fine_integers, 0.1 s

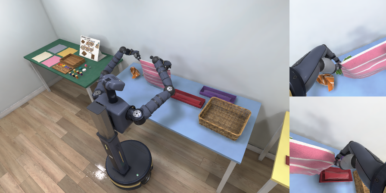R 681 -124 314, 17 -5 -98, 93 -31 18, 0, tips 13 39 125, 16 52 126, 6 45 63, -10 43 56, -22 42 51. L 681 214 337, 17 -34 -92, -98 0 -18, 0, tips 15 -40 125, 16 -53 126, 7 -45 63, -10 -43 56, -22 -42 51. Base. Camera -560 -869 1336, 55 48 -69, 58 -81 -10
68051,-12358,31435,24264,17517,1596,0,1314,3886,12524,1645,5203,12578,644,4489,6292,-966,4292,5585,-2184,4160,5118,68082,21363,33684,20639,-21310,5592,0,1467,-3976,12472,1628,-5309,12606,651,-4485,6290,-999,-4252,5602,-2168,-4151,5079,0,0,0

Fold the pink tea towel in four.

68032,-12360,31443,24250,17540,1606,0,1669,5305,12068,1856,3799,12058,645,4463,6303,-979,4250,5579,-2139,4133,5178,68060,21363,33691,20635,-21314,5596,0,1568,-5256,11988,1829,-3937,12114,652,-4473,6290,-1012,-4278,5590,-2128,-4152,5072,0,1,1
